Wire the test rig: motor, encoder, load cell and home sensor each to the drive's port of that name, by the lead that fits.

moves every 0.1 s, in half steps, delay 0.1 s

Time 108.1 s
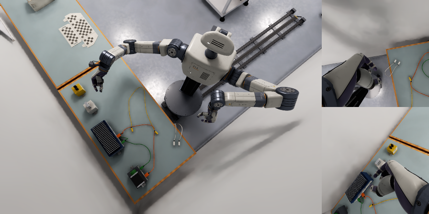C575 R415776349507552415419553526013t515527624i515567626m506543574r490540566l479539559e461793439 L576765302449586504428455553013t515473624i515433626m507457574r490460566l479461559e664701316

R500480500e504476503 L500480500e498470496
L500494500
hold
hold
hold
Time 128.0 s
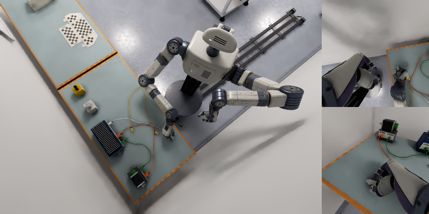C575 R540855281538587468431503428012t516528624i515567625m506543574r490540566l478539559e490817384 L577760302449586504428455553013t515473624i515433626m507457574r490460566l479461559e663695316

R500516500t499504500i500495500
Rt499504500i500495500
Rt499504500i500495500
Rt500501499i500498499
R500496500t501506498i501493498m500500499r500500499
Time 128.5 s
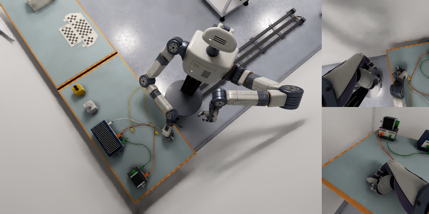C575 R540858281538587468431503428005t515532625i515562626m506543574r490540566l478539559e492819383 L576760302449586504428455553013t515473624i515433626m507457574r490460566l479461559e663695316

R500486500t502512496i502489496m500500497r500500497l501500497
R500464500t501510497i501491497
R500452500t501506498i501495498m500500497r500500497e487482488
R500466500m500500497r500500497l500500498
Rm500500497l500500498
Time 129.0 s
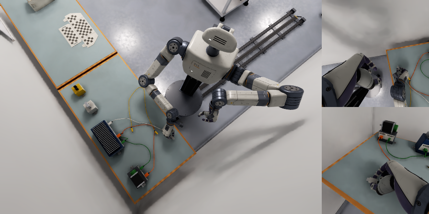C575 R541851281538587468431503428004t515533624i516561625m506543571r490540563l479539556e491817382 L576760302449586504428455553013t515473624i515433626m507457574r490460566l479461559e663695316

Rm500500497r500500497l500500498
hold
Rm500500497r500501498l500501498
R488496515500504500500
R468488539500514500500
R449482564500524500500
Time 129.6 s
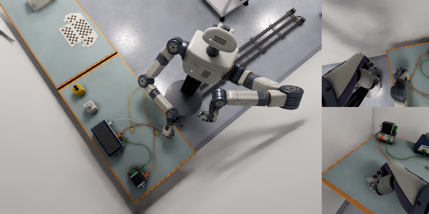C575 R540850282538587468430503428004t515533624i516561625m506544566r490541559l479540553e490816383 L576760302449586504428455553013t515473624i515433626m507457574r490460566l479461559e663695316

R438480578497530499500i501494499m500501500r499501499l500501500e465504564
R433480581497532499500t501508498i501492498m500501499l500501499e465500569
R429480581497534499500t501509498i501490497m500501498r500501498e466496571
R424482576500532500500t501510497i501489496r500501498e468492570
R421486574500532500500t501512497i501488496l500500499e468488570
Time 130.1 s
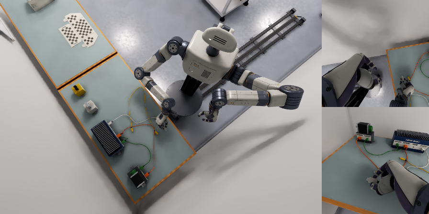C575 R524845300528586457414503449004t515533624i516561625m506545564r490542557l478541552e481817399 L576760302449586504428455553013t515473624i515433626m507457574r490460566l479461559e663695315

R417488571498534501500t501513496i502487496m500500499e470482569
R413490568498534501500e470478569
R413492564498532501500e472476565
R412494562498532501500t501511497i502489497e474472564
R411494558498532501500t501512496i502488496e475468562
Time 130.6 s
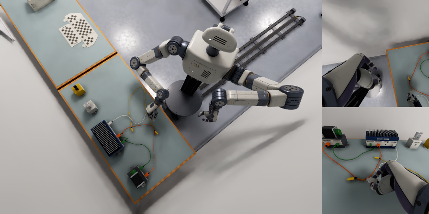C575 R501842319514585450403502476004t515534624i516560625m506545563r490543556l478541551e473812418 L576760302449586504428455553013t515473624i515433626m507457574r490460566l479461559e663695315

R408496557498532501500t501508498i501492497e478464558
R409496555498532501500t501505499i501495498e480462553
R408498553498534501500m500500501r500500501l501500501e481460547
R406498549498534501500m500500502
R405498548498532501500i500494499
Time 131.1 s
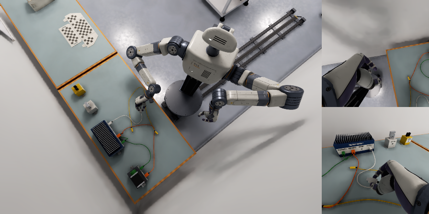C575 R477841333499584446400501505005t515533624i516561625m506545563r490543556l478541551e467802433 L576760302449586504428455553013t515473624i515433626m507457574r490460566l479461559e663695315

R406500545498532501500
R403502542498532501500
R401502539498532501500i501493498e489468519
R399504535499534503500i501494498e488472513
R400504532499534503500r500500501
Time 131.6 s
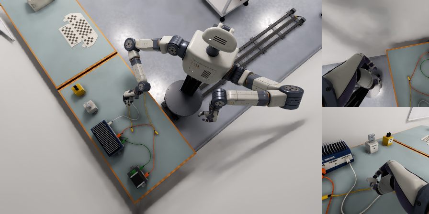C575 R451841345482583447406502534005t516533624i515561626m506545565r490543557l479541552e464793442 L576760302449586504428455553013t515473624i515433626m507457574r490460566l479461559e663695315

R399506531501532502500
R397506527499532503500t500506498i501493498
R396508525499532503500t500508498i501492498r500500499
R398510520498532501500t500506498i501493498
R400512515499532503500t500508498i501492498m500500499
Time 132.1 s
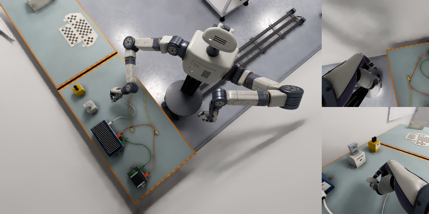C575 R423842353466582454420500560005t515533624i516561625m506545565r490542558l479541552e463791441 L576760302449586504428455553013t515473624i515433626m507457574r490460566l479461559e663695316

R409518506499530503500t501509498i502490497l500500499e501526453
R420522493499528503500t501510497i502489496r500501499e503528440
R436524483499524503500t501512496i502488495m500500499
R454526476501518502500t501513495i502487495
R473520478501512502500
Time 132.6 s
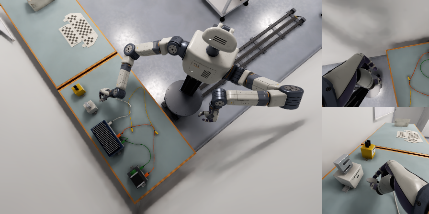C575 R400847354454581463438500578004t515533624i516560625m506545564r490543557l478541551e464798429 L576760302449586503428455553013t515473624i515433626m507457574r490460566l479461559e663695315

Rt501513496i502487496
R498500496t501511497i501489497
Rt501506498i501493498r499500499
Rt501505499i501495498r499500500
R499502498m500500501l500500501
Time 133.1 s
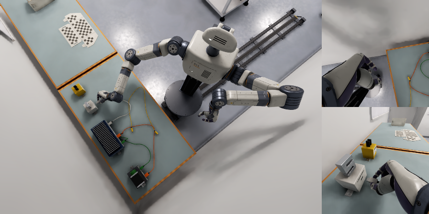C575 R396850351452581466442500581004t515533624i516561625m507545563r490543556l478541551e465801422 L576760302449586504428455553013t515473624i515433626m507457574r490460566l479461559e663695315

R492502493496500497500m500500502r500499501
R483502488495500494500t500506499
R482502487
R486500489
R488500490
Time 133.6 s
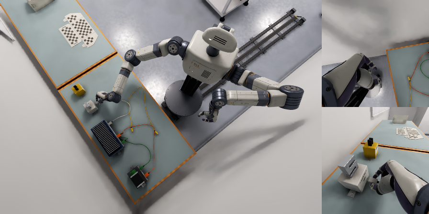C575 R394850349454581464442503581005t515533624i516561625m507544565r490542557l478541552e465801420 L576760302449586504428455553013t515473624i515433626m507457574r490460566l479461559e663695315

R489498492
hold
R498500496t502506498i501493498
Rt503507498i501492498
Rt502509497i501490497m500500499r500501499
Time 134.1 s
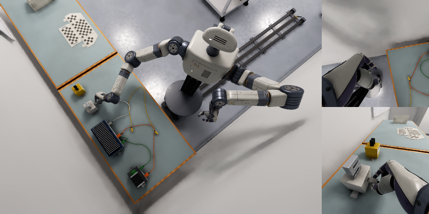C575 R392850348454581464442503581004t514533624i516561625m507545565r490542557l478541552e465801418 L577760302449586504428455553013t515473624i515433626m507457574r490460566l479461559e663695315

Rt502510497i501489497l501500499
Rt503517494i503482494
R497502499t504524490i505475490
R496502497t504524490i505475489
R496502496t504524490m500501499
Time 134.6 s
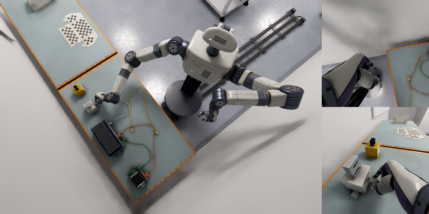C575 R392850348454581464442503581003t515534624i515560625m507544564r490543557l478541551e465801417 L576760302449586504428455553013t515473624i515433626m507457574r490460566l479461559e663695315

R495502494
R494502492r500500499
R494502492
R493502490
hold
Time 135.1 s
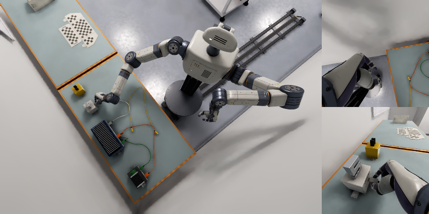C575 R391850347454581464442503582003t514535623i515561625m507545563r490543556l478541551e466801416 L577760303449586504428455553013t515473624i515433626m507457574r490460566l479461559e663695315

hold
hold
Rt506528488i506470486
R494500492t507529487i507469485
R493500490i506469485l500501500
R493502486
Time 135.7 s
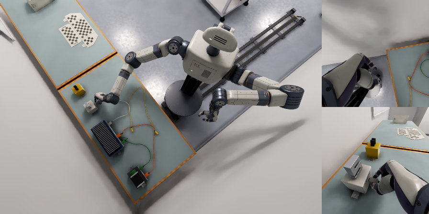C575 R391850347454582465442503582003t514535623i515561625m507545563r490543556l478541551e466801416 L577760303449586503428455553013t515473624i515433626m507457574r490460566l479461559e663695315

R493502486
R492502484
R490504485
R491504482
R491504482
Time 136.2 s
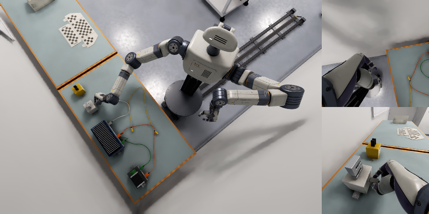C575 R391850347454582465443503582002t512536623i515561625m507545563r490543556l478542551e466801415 L577760303449586503428455553013t515473624i515433626m507457574r490460566l479461559e663695315

R489504483
Rt507529486
hold
hold
hold
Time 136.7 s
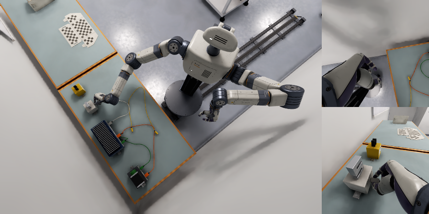C575 R390850346454582465443503582001t510537622i515562625m507545563r490543556l478542551e466801414 L577760303449586503428455553013t515473624i515433626m507457574r490460566l479461559e663695315

Rt508527488i506467484
hold
hold
R501502493t509522491i505472487
R504502498t508519493i504475490
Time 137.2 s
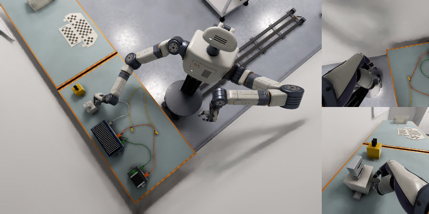C575 R390850346454582465443503582001t510537622i516562626m507545563r490543556l478542551e466801413 L577760303449586503428455553013t515473624i515433626m507457574r490460566l479461559e663695315

R506500504t507516494i504478491
R507500505t505515495i503480493
R505500506t503512496i502484494
R505498506t502513496
R507498505
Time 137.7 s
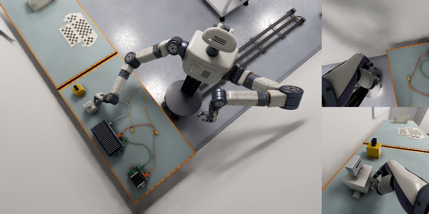C575 R391850346454581464442503581004t514535624i516561625m507545563r490543556l478542551e466801416 L576760302449586504428455553013t515473624i515433626m507457574r490460566l479461559e663695315

Rt501514495i502485495
R504498504
hold
Rt499514495i502486495
Rt499507498i501493498
R504498503t501500500i501500500
Rt500498500i500502500
Rt500496500i499504500
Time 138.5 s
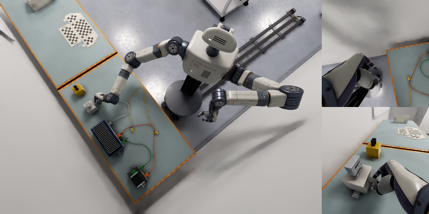C575 R391850347454581464442503581006t515533624i516562626m507545563r490543556l478542551e466801417 L576760302449586504428455553013t515473624i515433626m507457574r490460566l479461559e663695315

R505488506t500494500i499506500m500500502r500499502l500499501
R515476512m500498506r500497503l501498505
R524458521i500502500m500499504r500498506l500499503e488480538
R530438525m500499507r500499504l501499506e484472544
R541430533t500499500e484466553
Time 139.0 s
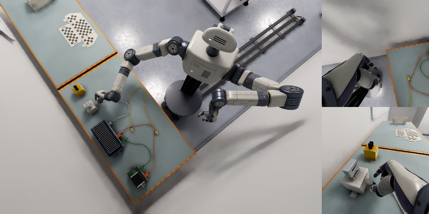C575 R395843350454581464442503581014t515527624i515568626m507544567r490540561l478541555e465799421 L576760302449586504428455553013t515473624i515433626m507457574r490460566l479461559e663695315

R557440543m500500505r500500502e488464564
R565454550r500500502
R562470547m499500502r500500502l500499501
R544482534r500500502
R522492516r500500502
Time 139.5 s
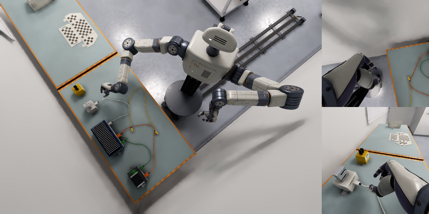C575 R409831361454581464442503581014t515526624i515568626m506543574r490540564l479539559e462791437 L576760302449586504428455553013t515473624i515433626m507457574r490460566l479461559e663695315

Rr500500502
hold
hold
hold
Rt500496501i499506501
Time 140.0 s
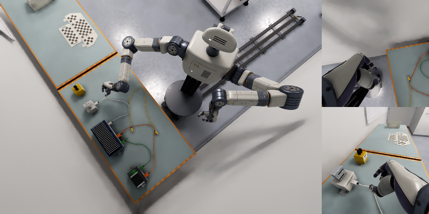C575 R411830362454581464442503581014t515526624i515568626m506543574r490540566l478539559e462789439 L576760302449586504428455553013t515473624i515433626m507457574r490460566l479461559e663695316

Rt500484502i499518502
Rt500472501i500529500
Rt500468498i500530497
Rt500477497
hold
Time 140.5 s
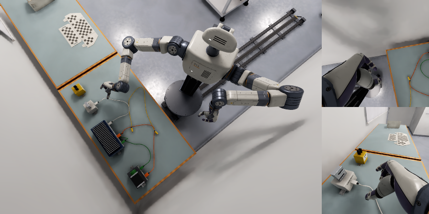C575 R411830362454581464442503581062t515495625i515601625m506543574r490540566l478539559e462789439 L576760302449586504428455553013t515473624i515433626m507457574r490460566l479461559e663695316

hold
hold
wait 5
R518492478503488496500t500511501i500489501
R537484454504472496500t500516500i500484500
R549478442504464496500t500514498i500485496
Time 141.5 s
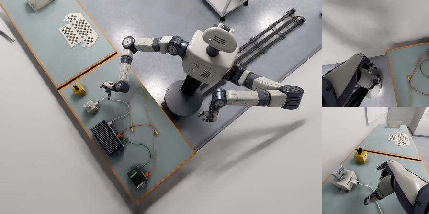C575 R412830361456582463440503580067t515491624i515602625m506543574r490540566l478539559e462789439 L576760302449586504428455553013t515473624i515433626m507457574r490460566l479461559e663695315

R551478441504464496500t500510493i501486486
R552480438506464495500t500512486i501488484
R552484438507464496500t500510485i501490488e496504475
R551492436507462496500t501511489i501491495
R551498436507462496500t501511495
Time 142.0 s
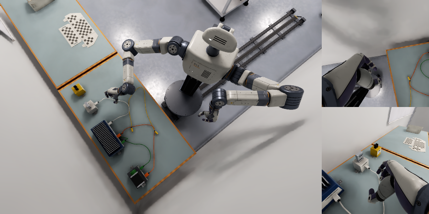C575 R426825345473586456417502556031t516514611i516576608m506543574r490540566l478539559e461791434 L576760302449586504428455553013t515473624i515433626m507457574r490460566l479461559e663695316

R551510436507464496500t501508499i501495500
R547520438505464497500t501508500i501495500
R544530440506464499500t500499500i500499500
R543536443506464499500t500498499i500497499m500500499r500500499
R542542445506464499500t500501500i500498500m501500500r500500501e506514472
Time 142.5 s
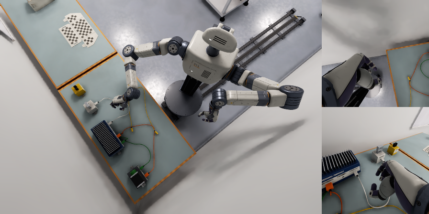C575 R439828328489589456404502526015t517526607i517568607m506543574r490540566l478539559e462795425 L576760302449586504428455553013t515473624i515433626m507457574r490460566l479461559e663695316

R540546446506464499500r500500501
R538550447507464501500t500504500m500500501
R538550447507464501500t500502499i500497499m499500500r500500499
R537550448507464501500t500501500i500500501r500500499
R537552450505464502500t500501499i500498499
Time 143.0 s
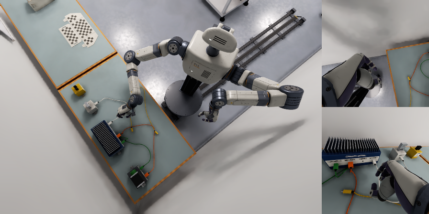C575 R450841314503592461400501494012t517528606i517565607m506543574r490540566l478539559e465800418 L576760302449586504428455553013t515473624i515433626m507457574r490460566l479461559e663695316

R535548453505466502500t501500501i500501501m500500501l500500501
R529540461505472502500i500501500
R517522476503484501500
R507508492
hold
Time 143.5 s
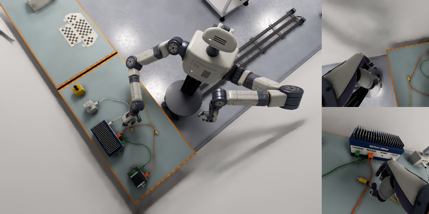C575 R459851303512594468405501468012t518528607i518566608m506543574r490540566l478539560e468804410 L576760302449586504428455553013t515473624i515433626m507457574r490460566l479461559e663695316

hold
hold
hold
R498500501
hold
hold
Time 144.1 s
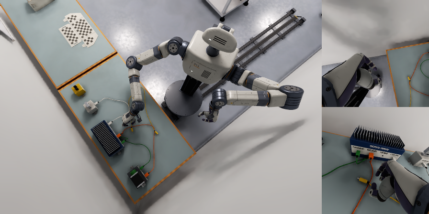C575 R459851304512594468405501468012t518528607i518566608m506543575r490540566l478539560e468804411 L576760302449586504428455553013t515473624i515433626m507457574r490460566l479461559e663695316

hold
R509512478498498501500
R519526457498496501500
R520538456498496501500e519516461
R514542470496498502500t499505499i500495500
R506538486
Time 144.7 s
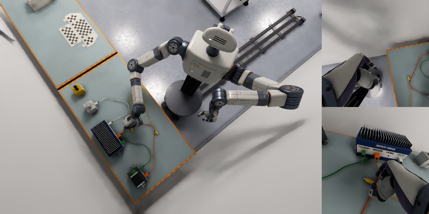C575 R461856297512594467406500466012t518528607i518566608m506543575r490540566l478539560e471807405 L576760302449586504428455553013t515473624i515433626m507457574r490460566l479461559e663695316

R503530496t500505500i501495500
R500516500i501495500
Ri500495500
Rt500501500i500495500
Rt500498499i500499499
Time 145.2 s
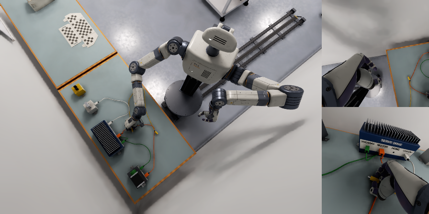C575 R462862295512593466406499466002t518534607i518559608m506543574r490540566l478539560e473809403 L576760302449586504428455553013t515473624i515433626m507457574r490460566l479461559e663695316

R500494500t500501498i500497498m500500499r500500499l501500499
R500486500t501505497i501495497m500500497r500500497l501500497
R500466500t501508497i502493497
R500452500t500506497i501494497m500500497r500500497l501500497
R500464500t500504498i500496498m500500497r500500497l501501497
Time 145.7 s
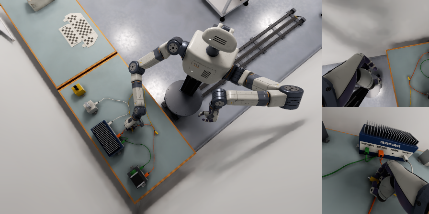C575 R462859295511593466406499466001t518534606i519557607m506543572r490540563l479539557e472808404 L576760302449586504428455553013t515473624i515433626m507457574r490460566l479461559e663695316

R500486500t500503499i500497499m500500497
Rm500500497r500500497l500500498
Rm500500497r500501498l500501498
Rt500504498i501496498
R502494495499508498500m500501498l500501499
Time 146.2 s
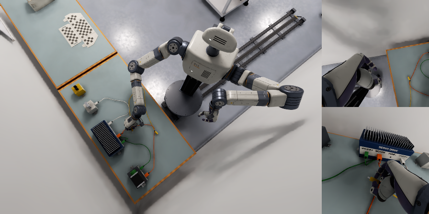C575 R462854295512593466406499466001t518534607i519557608m506543567r490540559l479540554e471807404 L576760302449586504428455553013t515473624i515433626m507457574r490460566l479461559e663695316

R509482487499522498500r499501499
R514478475500532500500
R520486465500536500500i500495498e530508436
R522494460500538500500t500505497m500500499r500501499l500500499
R521498458500538500500t501506497i501494497m500501498l500501499
